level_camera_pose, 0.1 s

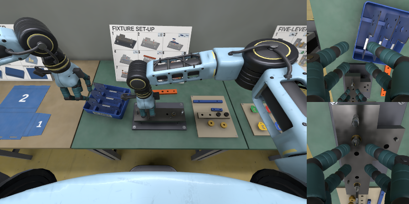R -17 490 260, 12 99 0, 0 0 100, 21, tips 18 -19 131, 19 18 131, -19 19 131, -19 -19 131. L -269 387 279, 0 100 0, 0 0 100, 25, tips 19 21 131, 19 -21 131, -19 -21 131, -19 20 131. Base. Head 0 58. Camera 588, 0 85 53, 100 0 0
R496623315512599500500500600021t500500500i500500500m500500500r500500500 L433597320500600500500500600025t500500500i500500500m500500500r500500500 B500500500 E500500

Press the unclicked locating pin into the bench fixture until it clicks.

R496620318512599500500500600021 Lr500501500
